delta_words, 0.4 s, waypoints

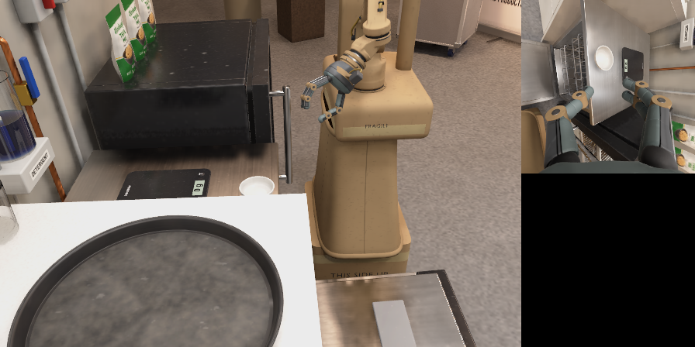R 96 508 966, -66 64 -40, -70 -71 2, 37, tips 0 -26 122, 10 25 123, -10 25 123. Camera 1413, -3 57 82, 100 6 0

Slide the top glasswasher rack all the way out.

R down 94 open 1t500500500i500500500m500500500
